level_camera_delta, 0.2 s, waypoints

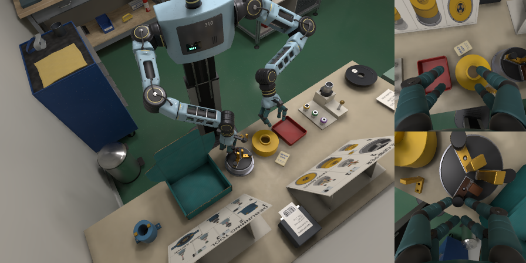R 5 1039 565, 1 100 0, -44 1 -90, 20, tips 20 -20 131, 19 16 130, -19 8 128, -19 -8 128. L 227 966 650, 19 87 -46, -92 -1 -39, 56, tips 19 36 131, 19 -36 131, -19 -36 131, -19 36 131. Base. Camera 1138, -12 84 54, 99 15 0

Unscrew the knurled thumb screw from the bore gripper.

R517500510501626501498t500502499i500499500m500500500r500500500 L502500500t500500500i500500500m500500500r500501500 B500500500
